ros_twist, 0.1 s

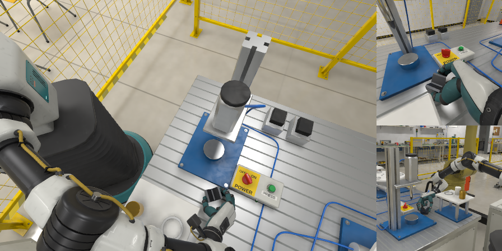R 499 -479 26, 3 64 -77, 100 2 5, 44, tips 15 16 125, 24 76 126, 6 74 125, -9 40 61, -21 39 55. Camera 399 -504 716, 14 40 -90, 94 -34 0

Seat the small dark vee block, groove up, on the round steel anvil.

twist: {linear: {x: 0.000, y: -0.004, z: 0.013}, angular: {x: 0.00, y: 0.00, z: 0.00}}
gripper: {position: 0.029}
thumb: {thumb_x: 0.000, thumb_y: 0.000, thumb_z: 0.000}
index: {index_x: 0.000, index_y: 0.000, index_z: 0.000}
middle: {middle_x: 0.000, middle_y: 0.000, middle_z: 0.000}
ring: {ring_x: 0.001, ring_y: -0.001, ring_z: -0.016}
little: {little_x: -0.004, little_y: 0.010, little_z: -0.011}
